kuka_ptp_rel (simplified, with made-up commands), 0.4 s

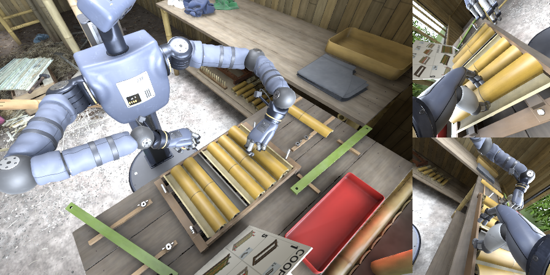R joints 100 31 -107 125 79 -28 14, 361 66 871, 1 20 -98, 7 98 20, 43, tips 15 18 124, 24 75 125, 6 75 125, -10 40 66, -21 39 60. L joints 60 63 -55 95 107 -76 -62, 512 287 850, 9 1 -100, -8 100 0, 43, tips 15 -18 125, 24 -76 126, 6 -76 125, -10 -43 56, -22 -42 51. Torso joints 574. Base. Camera 840 -104 1552, -55 29 -79, 54 84 -7

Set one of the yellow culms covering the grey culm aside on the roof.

R: PTP_REL {A1 -0.02, A2 0.00, A3 -0.02, A4 -0.10, A5 0.17, A6 0.03, A7 -0.19}
L: PTP_REL {A1 -0.17, A2 -0.08, A3 -0.05, A4 -0.20, A5 -0.06, A6 0.11, A7 -0.22}
L: GRIP(46.3)
L: SET_thumb({thumb_x -2.2, thumb_y 19.4, thumb_z 3.4})
L: SET_index({index_x 0.7, index_y -12.0, index_z 1.4})
L: SET_middle({middle_x 0.3, middle_y -11.4, middle_z 2.3})
